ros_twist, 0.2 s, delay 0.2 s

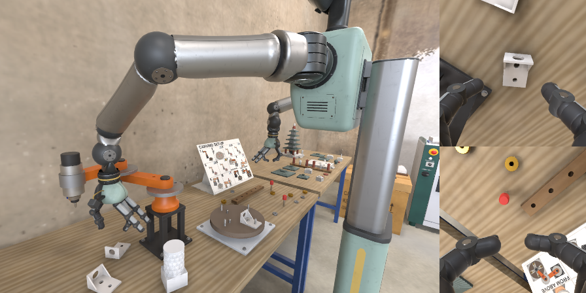R 394 -324 181, 0 0 -100, 63 78 0, 22, tips 0 -21 129, 23 101 130, 0 19 131, -23 102 129. L 497 546 116, 0 -1 -100, 83 56 -1, 62, tips 0 40 145, 23 -103 129, 0 -39 146, -23 -103 129. Base. Camera -128 801 496, 62 -76 -19, -77 -64 4

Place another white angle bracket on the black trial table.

right_twist: {linear: {x: -0.002, y: 0.001, z: 0.001}, angular: {x: 0.00, y: 0.00, z: 0.00}}
right_gripper: {position: 0.023}
right_thumb: {thumb_x: 0.000, thumb_y: 0.000, thumb_z: 0.000}
right_index: {index_x: 0.000, index_y: 0.000, index_z: 0.000}
right_middle: {middle_x: 0.000, middle_y: 0.000, middle_z: 0.000}
right_ring: {ring_x: 0.000, ring_y: 0.000, ring_z: 0.000}
left_twist: {linear: {x: 0.005, y: -0.001, z: -0.094}, angular: {x: -0.01, y: 0.01, z: -0.02}}
left_gripper: {position: 0.063}
left_thumb: {thumb_x: 0.000, thumb_y: 0.000, thumb_z: 0.000}
left_index: {index_x: 0.000, index_y: 0.000, index_z: 0.000}
left_middle: {middle_x: 0.000, middle_y: 0.000, middle_z: 0.000}
left_ring: {ring_x: 0.000, ring_y: 0.000, ring_z: 0.000}
cmd_vel: {linear: {x: 0.000, y: 0.000}, angular: {z: 0.00}}
